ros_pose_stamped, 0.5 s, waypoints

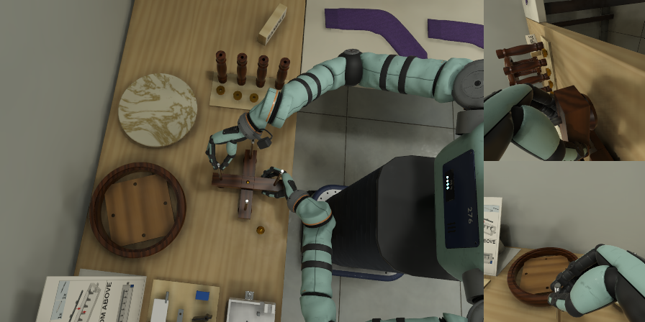R 609 -52 1000, 11 70 -71, 99 -17 -1, 2, tips 13 30 104, 18 44 105, 3 46 105. L 477 -52 828, 78 0 -62, 0 100 0, 31, tips 13 -16 105, 18 -59 106, 4 -60 105. Base. Camera 543 150 1841, 1 -25 -97, -99 -11 2
right_pose: {position: {x: 0.6094, y: -0.0516, z: 1.0004}, orientation: {x: -0.707, y: -0.595, z: -0.289, w: 0.249}}
right_gripper: {position: 0.0020}
right_thumb: {thumb_x: 0.0129, thumb_y: 0.0301, thumb_z: 0.1041}
right_index: {index_x: 0.0183, index_y: 0.0437, index_z: 0.1054}
right_middle: {middle_x: 0.0034, middle_y: 0.0458, middle_z: 0.1049}
left_pose: {position: {x: 0.4774, y: -0.0516, z: 0.8280}, orientation: {x: -0.003, y: 0.900, z: -0.001, w: 0.436}}
left_gripper: {position: 0.0313}
left_thumb: {thumb_x: 0.0133, thumb_y: -0.0157, thumb_z: 0.1048}
left_index: {index_x: 0.0179, index_y: -0.0594, index_z: 0.1056}
left_middle: {middle_x: 0.0038, middle_y: -0.0599, middle_z: 0.1055}
base: {forward: 0.0000, left: 0.0000, turn_left: 0.000}

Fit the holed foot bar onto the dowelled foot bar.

right_pose: {position: {x: 0.6091, y: -0.0512, z: 0.9778}, orientation: {x: -0.707, y: -0.595, z: -0.289, w: 0.249}}
right_gripper: {position: 0.0000}
right_thumb: {thumb_x: 0.0130, thumb_y: 0.0336, thumb_z: 0.1030}
right_index: {index_x: 0.0176, index_y: 0.0399, index_z: 0.1037}
right_middle: {middle_x: 0.0036, middle_y: 0.0447, middle_z: 0.1048}
left_pose: {position: {x: 0.4771, y: -0.0514, z: 0.8054}, orientation: {x: -0.003, y: 0.900, z: -0.001, w: 0.436}}
left_gripper: {position: 0.0150}
left_thumb: {thumb_x: 0.0153, thumb_y: -0.0493, thumb_z: 0.0926}
left_index: {index_x: 0.0166, index_y: -0.0384, index_z: 0.0983}
left_middle: {middle_x: 0.0035, middle_y: -0.0479, middle_z: 0.1014}
base: {forward: -0.0001, left: 0.0000, turn_left: 0.000}
